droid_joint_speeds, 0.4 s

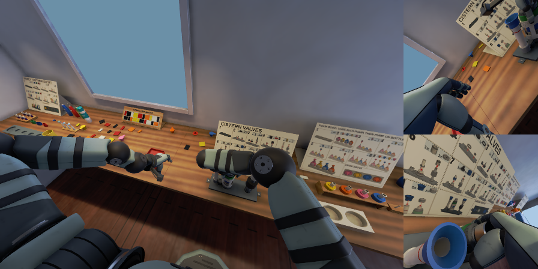R joints 103 -22 46 71 77 -5 52, 510 -12 126, 0 0 -100, 61 -79 0, 55, tips 13 6 104, 18 74 106, 3 74 106, -11 73 103. L joints 148 64 14 135 35 27 -45, 416 289 191, 0 -1 -100, -100 9 0, 81, tips 13 10 103, 18 -89 104, 3 -89 105, -11 -90 102. Torso joints 833. Base. Head 16 44. Camera 134 27 750, 69 20 -70, 28 -96 0

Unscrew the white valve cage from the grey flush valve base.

[0.00, -0.01, 0.00, -0.01, 0.01, -0.02, 0.01, 0.56, 0.002, 0.048, -0.006, -0.001, -0.017, -0.002, 0.000, -0.007, -0.003, 0.000, -0.008, 0.000, 0.01, 0.01, -0.01, 0.00, 0.00, 0.00, -0.01, 0.00, 0.000, 0.000, 0.000, 0.000, 0.000, 0.000, 0.000, 0.000, 0.000, 0.000, 0.000, 0.000, 0.000, 0.000, 0.000, 0.000, 0.00, 0.00]
